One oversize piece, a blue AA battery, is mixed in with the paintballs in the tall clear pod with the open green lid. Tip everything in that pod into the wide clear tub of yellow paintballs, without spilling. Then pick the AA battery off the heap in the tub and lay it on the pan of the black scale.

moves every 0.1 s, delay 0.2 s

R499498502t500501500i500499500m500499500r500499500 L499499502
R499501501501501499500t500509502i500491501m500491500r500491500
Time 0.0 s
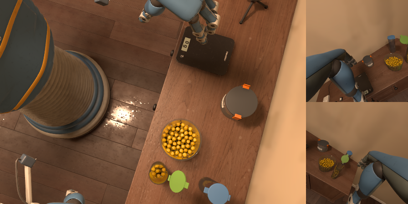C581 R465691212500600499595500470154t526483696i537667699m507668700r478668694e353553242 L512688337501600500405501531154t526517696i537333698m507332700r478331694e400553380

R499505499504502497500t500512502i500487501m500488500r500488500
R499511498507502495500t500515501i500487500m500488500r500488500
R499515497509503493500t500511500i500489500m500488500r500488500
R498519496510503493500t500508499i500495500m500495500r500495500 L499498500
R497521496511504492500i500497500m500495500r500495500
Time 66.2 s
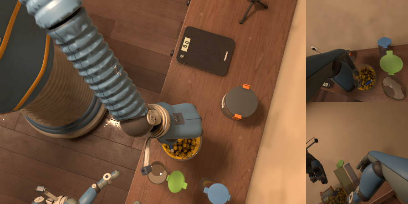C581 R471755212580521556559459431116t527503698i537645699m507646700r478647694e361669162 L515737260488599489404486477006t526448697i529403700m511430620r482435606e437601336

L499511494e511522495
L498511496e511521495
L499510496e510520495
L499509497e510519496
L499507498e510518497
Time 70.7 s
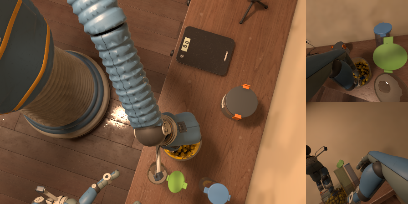C581 R471755212580521556559459431116t527503698i537645699m507646700r478647694e361669162 L514754256476596489407474474001t527444698i530406700m511430619r482436606e455622342

hold
hold
hold
hold
hold
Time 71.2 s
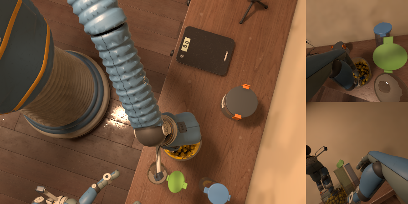C581 R471755212580521556559459431116t527503698i537645699m507646700r478647694e361669162 L514755256476596489407473474001t527444698i530406700m511430619r482436606e455622342

L499499501
L499500501
L499501500
L499502500
L499502500
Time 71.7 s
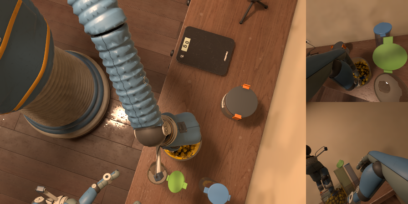C581 R471755212580521556559459431116t527503698i537645699m507646700r478647694e361669162 L514755256476596489407473474001t527444698i530406700m511430619r482436606e455622342

L499503500
L499503501
L499503501
L499503502
L499503502e507518500
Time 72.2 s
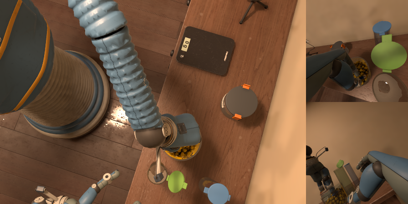C581 R471755212580521556559459431116t527503698i537645699m507646700r478647694e361669162 L514757256475596489407473474000t527444698i530406700m511430619r482436606e455624341

L499504502e509520502
L499504502i499499500e510521503
L498504501e506518499
L498503501i499498500e504516498
L498502501e502514496
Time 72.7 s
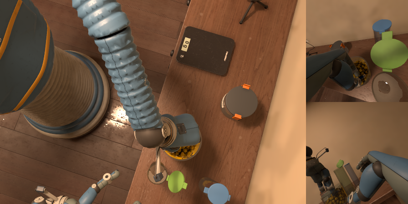C581 R471755212580521556559459431116t527503698i537645699m507646700r478647694e361669162 L514759256476596489407474474000t527444698i530407700m511430619r482436606e457626342

L499502502i499497500e501513496
L499501502
Lt499501500i499496501
hold
hold
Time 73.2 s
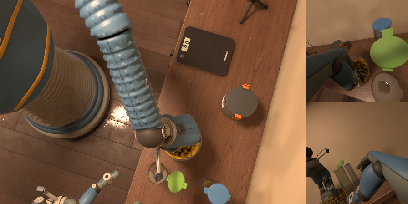C581 R471755212580521556559459431116t527503698i537645699m507646700r478647694e361669162 L514760255476596489407474474000t527444698i530407699m511430620r482436606e458628343

hold
hold
Li499499501
Lt499502501
Li500501500
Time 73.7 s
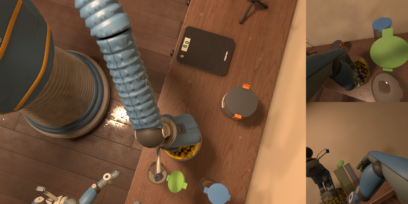C581 R471755212580521556559459431116t527503698i537645699m507646700r478647694e361669162 L514760256476596489407474474001t526444698i529404700m511430620r482436606e457628342

hold
Lt500502500
Li500501500
hold
Li500501499
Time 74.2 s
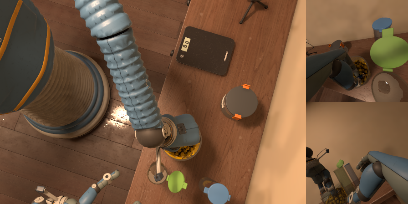C581 R471755212580521556559459431116t527503698i537646699m507646700r478647694e361669162 L514760256476596489407473474001t526444698i529405701m511430620r482436606e458628343

hold
hold
hold
hold
hold
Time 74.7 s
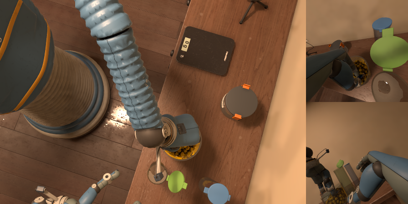C581 R471755212580521556559459431116t527503698i537645699m507646700r478647694e361669162 L514760256476596489407473474000t526444698i529406700m511430620r482436606e458628343

hold
hold
hold
hold
Li499500501
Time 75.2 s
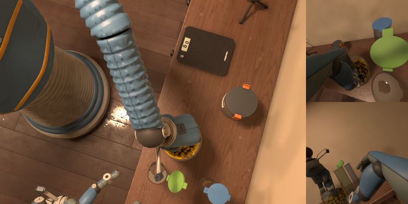C581 R471755212580521556559459431116t527503698i537645699m507646700r478647694e361669162 L514760256476596489407473474000t526444698i529406700m511430620r482436606e458628343

Lt499503500
hold
hold
Lt500503501
hold
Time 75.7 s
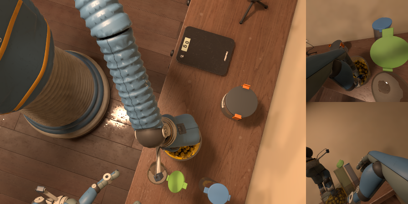C581 R471755212580521556559459431116t527503698i537646699m507646700r478647694e360669162 L514760256476596489407473474000t526444697i529406701m511430620r482436606e457628343

Li500500499
hold
hold
hold
hold
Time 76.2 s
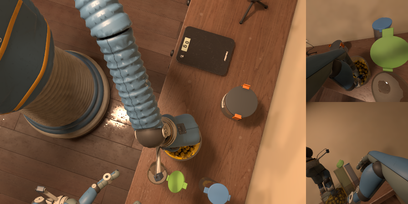C581 R471755212580521556559459431116t527503698i537645699m507646700r478647694e361669162 L514760256476596489407473474001t526445698i529406700m511430620r482436606e457628343

hold
hold
hold
hold
hold
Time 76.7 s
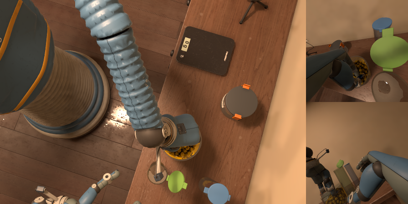C581 R471755212580521556559459431116t527503698i537645699m507646700r478647694e360669162 L514760256476596489407473474001t526445698i529406700m511430620r482436606e457628343

Lt500502501
hold
hold
Li500499501
hold
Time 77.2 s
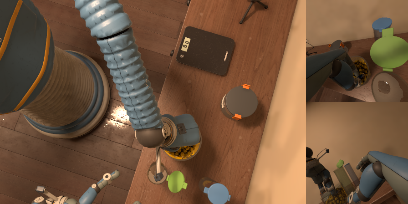C581 R471755212580521556559459431116t527503698i537645699m507646700r478647694e360669162 L514760256476596489407473474001t526444698i529406700m511430620r482436606e457628343

hold
hold
Li499500500
hold
Li500500499
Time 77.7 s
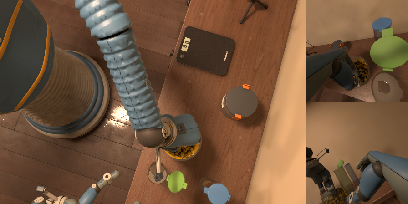C581 R471755212580521556559459431116t527503698i537645699m507646700r478647694e360669162 L514760256476596489407473474001t526444698i529405701m511430620r482436606e458628343

Li500501499
hold
hold
hold
hold
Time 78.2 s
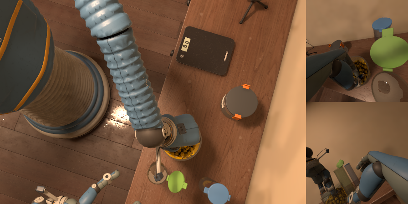C581 R471755212580521556559459431116t527503698i537645699m507646700r478647694e361669162 L514760256476596489407473474001t526444698i529406700m511430620r482436606e458628343

hold
Lt500502500
hold
hold
hold
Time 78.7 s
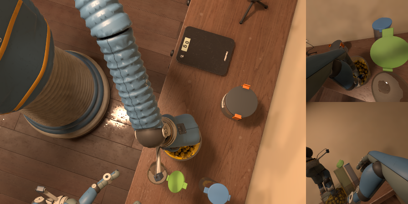C581 R471755212580521556559459431116t527503698i537645699m507646700r478647694e361669162 L514760256476596489407473474001t526444698i529406700m511430620r482436606e458628343

hold
hold
L499499501
L499500501
L499501501
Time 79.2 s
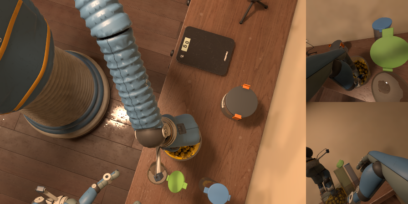C581 R471755212580521556559459431116t527503698i537645699m507646700r478647694e361669162 L514760256476596489407473474001t526444698i529406700m511430620r482436606e458628343

L498502502
L498502502
Li499500501
hold
hold
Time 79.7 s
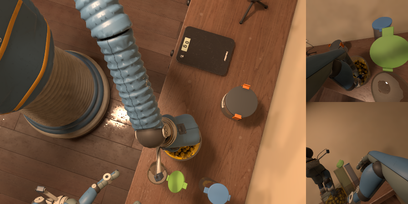C581 R471755212580521556559459431116t527503698i537645699m507646700r478647694e361669162 L514761255476596489407473474001t527444698i529406700m511430620r482436606e458628342

hold
hold
Li500499499
Li500502499
Lt500496500i501506500
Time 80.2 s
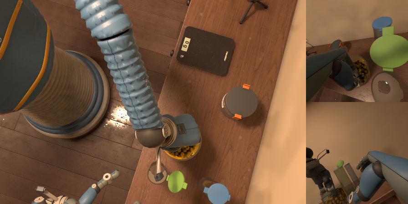C581 R471755212580521556559459431116t527503698i537646699m507646700r478647694e361669162 L514761255476596489407473474001t527444698i529406701m511430620r482436606e458628342

Li501504500
Lt500498500i500499500
Lt500495499i500506498m500500499r500500499
Lt500493498i501509498m500500496r500499496
Lm500501495r500500495
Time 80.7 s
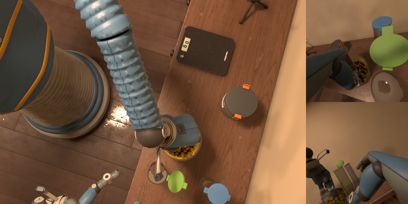C581 R471755212580521556559459431116t527503698i537645699m507646700r478647694e361669162 L514761255476596489407473474000t527443698i530408701m511430620r482436606e458628342

Lm500501495r500500495
Lm500500495r500499496
Lr500499497
Lm500499497r500499498
hold
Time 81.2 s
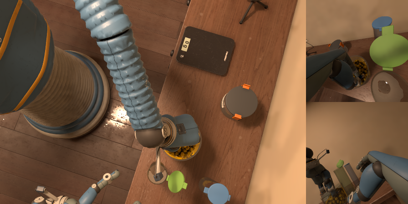C581 R471755212580521556559459431116t527503698i537646699m507646700r478647694e361669162 L514761255476596489407474474000t526442698i530410701m511431613r482435600e457628342

hold
hold
hold
hold
hold
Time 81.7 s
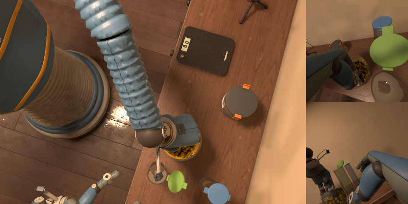C581 R471755212580521556559459431116t527503698i537645699m507646700r478647694e361669162 L514761255476596489407474474000t526442698i530410701m511430610r482434598e457628342

hold
hold
hold
hold
hold
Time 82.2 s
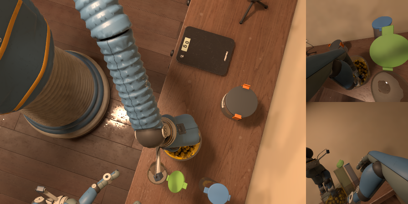C581 R471755212580521556559459431116t527503698i537645699m507646700r478647694e361669162 L514761255476596489407474474000t526442698i530410701m511430610r482434598e457628342

hold
hold
hold
hold
hold
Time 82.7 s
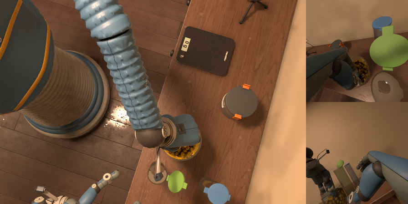C581 R471755212580521556559459431116t527503698i537645699m507646700r478647694e361669162 L514761255476596489407474474000t526442698i530410701m511430610r482434598e457628342

hold
hold
hold
hold
hold
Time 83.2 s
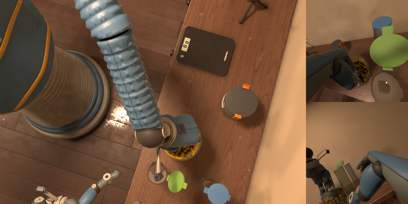C581 R471755212580521556559459431116t527503698i537645699m507646700r478647694e361669162 L514761255476596489407474474000t526442698i530410701m511430610r482434598e457628342

hold
hold
hold
hold
hold
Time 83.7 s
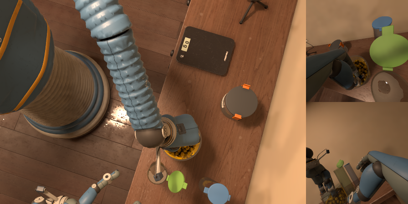C581 R471755212580521556559459431116t527503698i537645699m507646700r478647694e361669162 L514761255476596489407474474000t526442698i530410701m511430610r482434598e457628342

hold
hold
hold
hold
hold
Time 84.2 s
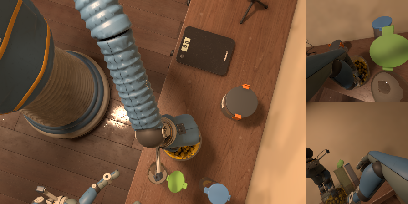C581 R471755212580521556559459431116t527503698i537645699m507646700r478647694e361669162 L514761255476596489407474474000t526442698i530410701m511430610r482434598e457628342

hold
hold
hold
hold
hold
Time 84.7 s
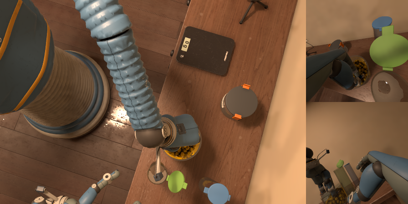C581 R471755212580521556559459431116t527503698i537645699m507646700r478647694e361669162 L514761255476596489407474474000t526442698i530410701m511430610r482434598e457628342

hold
hold
hold
hold
hold
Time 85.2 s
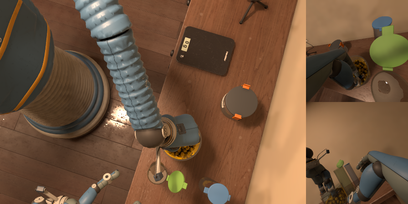C581 R471755212580521556559459431116t527503698i537645699m507646700r478647694e361669162 L514761255476596489407474474000t526442698i530410701m511430610r482434598e457628342

hold
hold
hold
hold
hold
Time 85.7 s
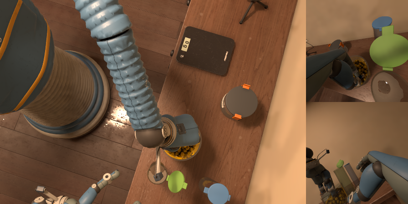C581 R471755212580521556559459431116t527503698i537645699m507646700r478647694e361669162 L514761255476596489407474474000t526442698i530410701m511430610r482434598e457628342

hold
hold
hold
hold
hold
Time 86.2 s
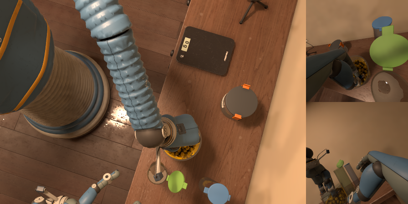C581 R471755212580521556559459431116t527503698i537646699m507646700r478647694e361669162 L514761255476596489407474474000t526442698i530410701m511430610r482434598e457628342

hold
hold
hold
hold
hold
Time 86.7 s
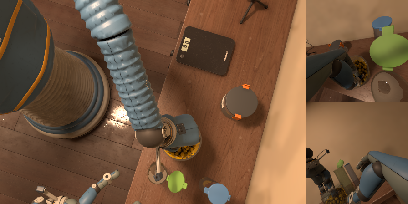C581 R471755212580521556559459431116t527503698i537645699m507646700r478647694e361669162 L514761255476596489407474474000t526442698i530410701m511430610r482434598e457628342

hold
hold
hold
hold
hold
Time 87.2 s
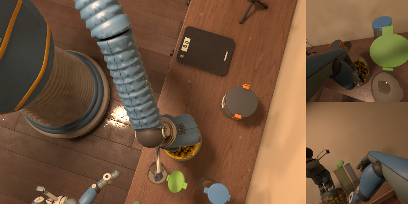C581 R471755212580521556559459431116t527503698i537646699m507646700r478647694e361669162 L514761255476596489407474474000t526442698i530410701m511430610r482434598e457628342

hold
hold
hold
hold
hold
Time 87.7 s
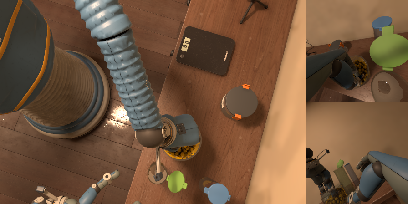C581 R471755212580521556559459431116t527503698i537646699m507646700r478647694e361669162 L514761255476596489407474474000t526442698i530410701m511430610r482434598e457628342

hold
hold
hold
hold
hold
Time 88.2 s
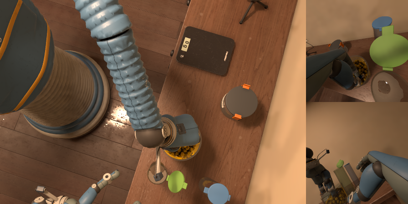C581 R471755212580521556559459431116t527503698i537645699m507646700r478647694e361669162 L514761255476596489407474474000t526442698i530410701m511430610r482434598e457628342

hold
hold
hold
hold
hold
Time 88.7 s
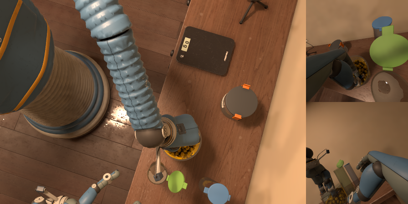C581 R471755212580521556559459431116t527503698i537645699m507646700r478647694e361669162 L514761255476596489407474474000t526442698i530410701m511430610r482434598e457628342

hold
hold
hold
hold
hold
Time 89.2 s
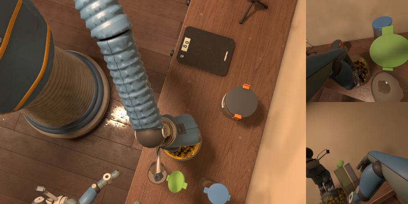C581 R471755212580521556559459431116t527503698i537645699m507646700r478647694e361669162 L514761255476596489407474474000t526442698i530410701m511430610r482434598e457628342

hold
hold
hold
hold
hold
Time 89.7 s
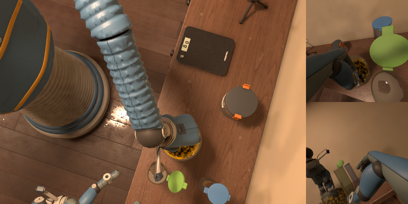C581 R471755212580521556559459431116t527503698i537645699m507646700r478647694e361669162 L514761255476596489407474474000t526442698i530410701m511430610r482434598e457628342

hold
hold
hold
hold
hold
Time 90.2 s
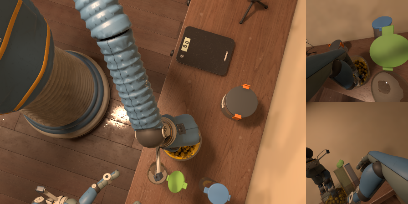C581 R471755212580521556559459431116t527503698i537645699m507646700r478647694e361669162 L514761255476596489407474474000t526442698i530410701m511430610r482434598e457628342

hold
hold
hold
hold
hold
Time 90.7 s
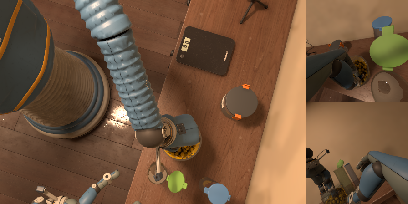C581 R471755212580521556559459431116t527503698i537646699m507646700r478647694e361669162 L514761255476596489407474474000t526442698i530410701m511430610r482434598e457628342

hold
hold
hold
hold
hold
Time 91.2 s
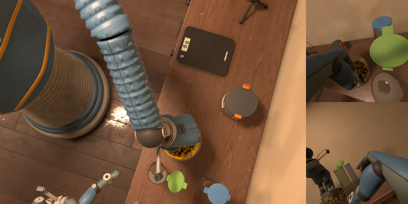C581 R471755212580521556559459431116t527503698i537645699m507646700r478647694e361669162 L514761255476596489407474474000t526442698i530410701m511430610r482434598e457628342

hold
hold
hold
hold
hold
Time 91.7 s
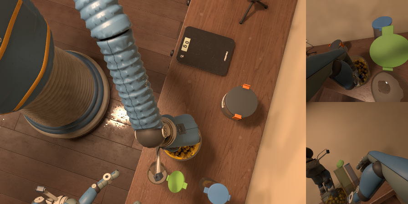C581 R471755212580521556559459431116t527503698i537645699m507646700r478647694e361669162 L514761255476596489407474474000t526442698i530410701m511430610r482434598e457628342

hold
hold
hold
hold
hold
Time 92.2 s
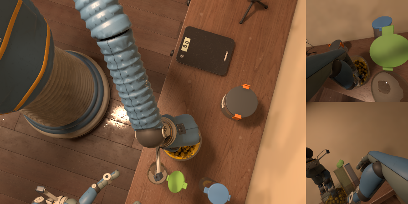C581 R471755212580521556559459431116t527503698i537645699m507646700r478647694e361669162 L514761255476596489407474474000t526442698i530410701m511430610r482434598e457628342

hold
hold
hold
hold
hold
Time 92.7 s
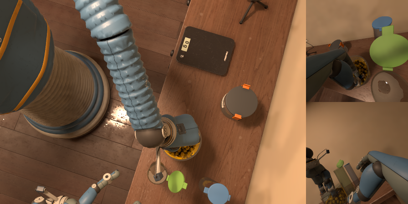C581 R471755212580521556559459431116t527503698i537646699m507646700r478647694e361669162 L514761255476596489407474474000t526442698i530410701m511430610r482434598e457628342

hold
hold
L499498502
L499496502
L499493502
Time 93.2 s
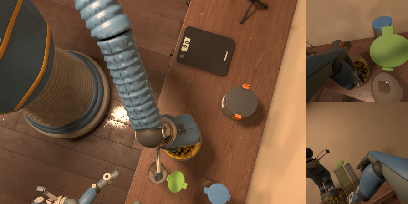C581 R471755212580521556559459431116t527503698i537645699m507646700r478647694e361669162 L514761255476596489407474474000t526442698i530410701m511430610r482434598e457628342

L500491502
L500490502
L501489502
L501488502
L502488502
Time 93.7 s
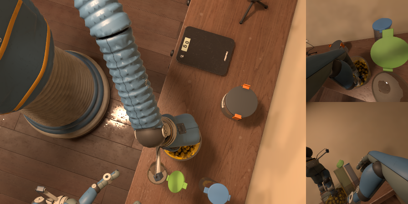C581 R471755212580521556559459431116t527503698i537645699m507646700r478647694e361669162 L514759256476596489407474474000t526442698i530410701m511430610r482434598e457627343

L502488502500500501500
L503489502
L503489502
L503490503
L502491503
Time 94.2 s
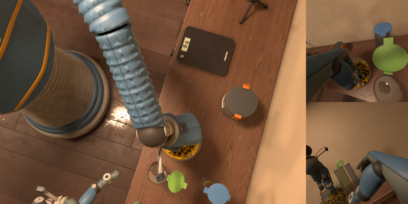C581 R471755212580521556559459431116t527503698i537645699m507646700r478647694e361669162 L515755256475596489407473474000t526442698i530410701m511430610r482434598e457625344

L502492503
L502493503
L502494502
L501496502
hold
